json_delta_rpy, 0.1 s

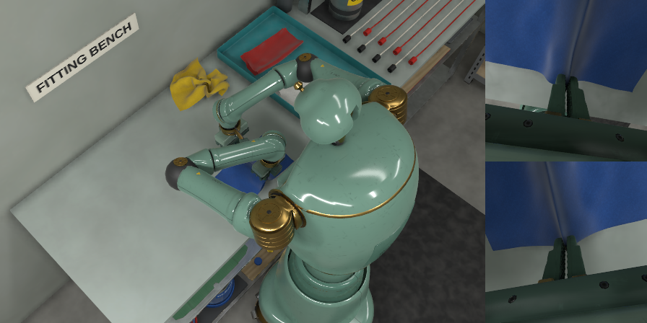R 468 9 826, -16 0 -99, 1 100 0, 5. L 331 8 826, 8 0 -100, 0 -100 0, 5. Base. Camera -160 648 2330, 34 -36 -87, -72 -69 1

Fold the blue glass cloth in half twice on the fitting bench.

{"right": {"position": {"x": 2.5, "y": -0.6, "z": 11.9}}, "left": {"position": {"x": 2.6, "y": 0.1, "z": 10.3}, "grip": 0.05}}
